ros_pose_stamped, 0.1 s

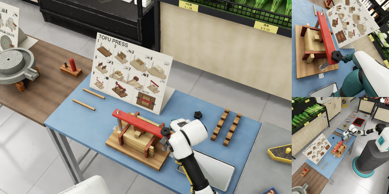R 457 -310 168, 1 -1 -100, 99 13 0, 96, tips 15 -10 123, 20 108 123, 7 107 125, -10 40 66, -22 39 59. Base. Camera -189 -115 1228, 64 -8 -76, -18 -98 -4
pose: {position: {x: 0.4570, y: -0.3098, z: 0.1683}, orientation: {x: 0.659, y: 0.752, z: -0.001, w: 0.004}}
gripper: {position: 0.0960}
thumb: {thumb_x: 0.0152, thumb_y: -0.0104, thumb_z: 0.1233}
index: {index_x: 0.0199, index_y: 0.1076, index_z: 0.1233}
middle: {middle_x: 0.0067, middle_y: 0.1073, middle_z: 0.1245}
ring: {ring_x: -0.0100, ring_y: 0.0403, ring_z: 0.0658}
little: {little_x: -0.0216, little_y: 0.0389, little_z: 0.0594}
base: {forward: 0.0000, left: 0.0000, turn_left: 0.000}

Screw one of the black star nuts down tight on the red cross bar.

pose: {position: {x: 0.4360, y: -0.2910, z: 0.1678}, orientation: {x: 0.656, y: 0.754, z: -0.002, w: 0.002}}
thumb: {thumb_x: 0.0145, thumb_y: -0.0106, thumb_z: 0.1236}
index: {index_x: 0.0222, index_y: 0.1014, index_z: 0.1255}
middle: {middle_x: 0.0063, middle_y: 0.1052, middle_z: 0.1252}
ring: {ring_x: -0.0100, ring_y: 0.0402, ring_z: 0.0650}
little: {little_x: -0.0212, little_y: 0.0394, little_z: 0.0591}
base: {forward: -0.0005, left: -0.0002, turn_left: -0.001}
